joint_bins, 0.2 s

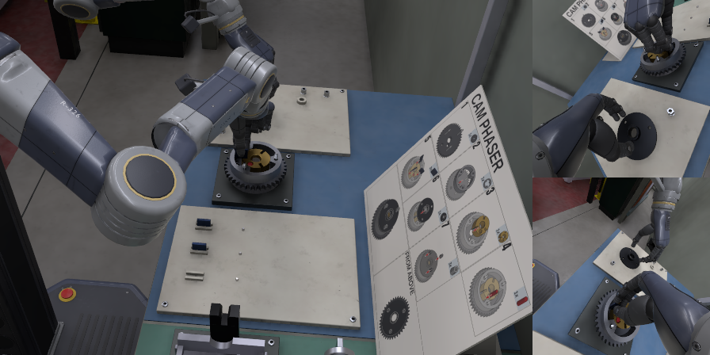R joints 18 64 -91 83 78 -59 -28, 421 55 71, 0 -12 -99, -1 99 -12, 0, tips 15 40 124, 23 55 125, 6 55 125, -10 42 56, -22 42 51. L joints 97 35 -96 106 50 -65 -24, 422 262 51, 0 0 -100, -87 49 0, 47, tips 15 -16 124, 24 -78 125, 6 -78 125, -10 -40 66, -21 -39 60. Torso joints 705. Base. Camera 487 -793 802, -1 73 -69, 100 6 4

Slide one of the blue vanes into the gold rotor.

128 128 128 129 127 128 129 0 128 128 128 128 128 128 128 128 128 128 128 128 128 128 128 128 128 128 128 128 128 128 124 128 128 128 128 128 128 128 128 128 128 128 128 128 128 128 128 128 128 128
